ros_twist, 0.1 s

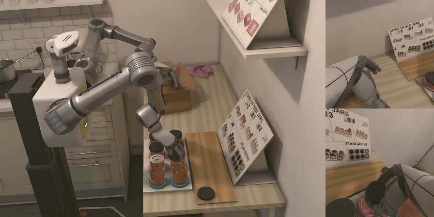R 535 -94 108, 22 18 -96, 64 -76 1, 66, tips 12 11 134, 26 93 136, 7 93 135, -12 47 60. L 499 361 227, 5 -34 -94, -99 -13 0, 93, tips 10 4 134, 26 -106 136, 7 -106 135, -11 -44 71. Base. Camera 539 -1391 1101, -3 86 -50, 100 1 -5

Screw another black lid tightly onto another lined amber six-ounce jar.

right_twist: {linear: {x: 0.005, y: 0.000, z: -0.031}, angular: {x: 0.00, y: 0.00, z: 0.00}}
right_gripper: {position: 0.051}
right_thumb: {thumb_x: -0.010, thumb_y: 0.000, thumb_z: -0.010}
right_index: {index_x: 0.000, index_y: 0.000, index_z: 0.000}
right_middle: {middle_x: 0.000, middle_y: 0.000, middle_z: 0.000}
right_ring: {ring_x: 0.000, ring_y: 0.000, ring_z: 0.000}
left_twist: {linear: {x: 0.000, y: 0.000, z: 0.000}, angular: {x: 0.00, y: 0.00, z: 0.00}}
left_gripper: {position: 0.094}
left_thumb: {thumb_x: 0.000, thumb_y: 0.000, thumb_z: 0.000}
left_index: {index_x: 0.000, index_y: 0.000, index_z: 0.000}
left_middle: {middle_x: 0.000, middle_y: 0.000, middle_z: 0.000}
left_ring: {ring_x: 0.000, ring_y: 0.000, ring_z: 0.000}
cmd_vel: {linear: {x: 0.000, y: 0.000}, angular: {z: 0.00}}
